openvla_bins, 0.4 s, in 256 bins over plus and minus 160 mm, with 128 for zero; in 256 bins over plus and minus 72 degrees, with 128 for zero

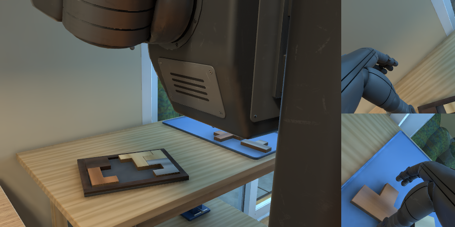R 188 48 1136, -1 96 27, -63 -21 75, 75, tips 13 -5 105, 20 83 106, 6 83 106, -9 34 55, -18 33 50. L -124 -180 850, -1 96 27, 57 23 -79, 81, tips 13 10 103, 18 -89 104, 3 -90 105, -11 -90 102, -24 -88 86. Base. Camera 1204, 1 -96 -27

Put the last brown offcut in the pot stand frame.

127 128 127 128 128 128 238 128 128 128 128 128 128 128 128 128 128 128 128 128 128 128 128 128 128 128 128 128 255 128 128 128 128 128 128 128 128 128 128 128 128 128 128 128 128 128 128
